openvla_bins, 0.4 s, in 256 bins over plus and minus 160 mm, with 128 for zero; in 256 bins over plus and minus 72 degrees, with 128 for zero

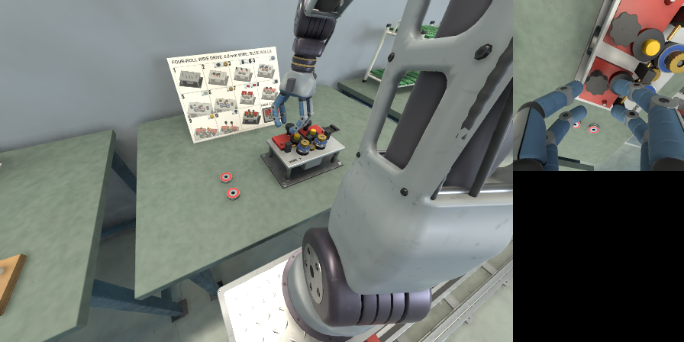R 101 -148 538, -10 75 66, 77 48 -42, 36, tips 18 -26 147, 18 26 147, -18 24 146, -18 -24 146. Base. Head -24 48. Camera 443, 0 -67 -74

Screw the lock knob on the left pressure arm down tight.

138 129 127 128 73 66 73 128 128 128 128 128 128 128 129 128 128 127 128 128 128 128 128 128
